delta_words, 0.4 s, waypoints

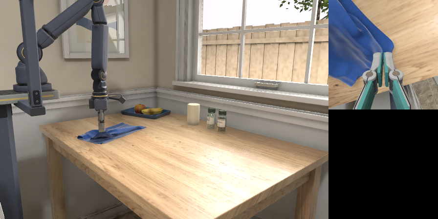R -266 316 1129, 0 100 0, 30 0 -95, 1. Camera 381, 0 20 98, 100 0 0

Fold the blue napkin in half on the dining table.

R right 3 up 1 near 5 cw 2 close 1
